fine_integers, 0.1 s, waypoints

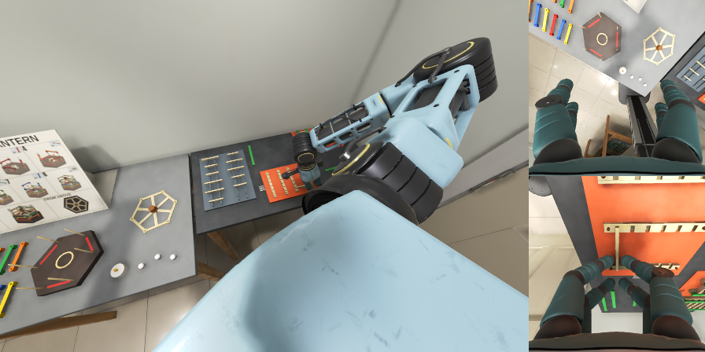R 219 -436 845, -16 -26 -95, 86 -51 0, 9, tips 19 -11 132, 19 13 132, -19 10 131, -19 -10 131. L 533 248 1180, 0 0 -100, 0 -100 0, 112, tips 19 66 131, 19 -66 131, -19 -66 131, -19 66 131. Base. Head -47 57. Camera 102 -53 1430, 38 -40 -84, -73 -69 0
21891,-43637,84521,25760,14602,-4081,856,1857,-1148,13185,1857,1328,13183,-1857,1003,13089,-1857,-1006,13080,53333,24837,118004,-31409,-7,33,11170,1857,6611,13104,1857,-6611,13102,-1857,-6611,13103,-1857,6615,13101,0,0,0,-8143,9866

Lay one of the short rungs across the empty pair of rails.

32800,-33341,87521,25687,14639,-4109,753,1857,-1147,13085,1857,1174,13132,-1857,1038,13081,-1857,-1107,13080,53342,24925,117999,-31422,-9,6,11170,1857,6611,13104,1857,-6611,13102,-1857,-6611,13103,-1857,6615,13101,-5,-11,0,-7970,9865
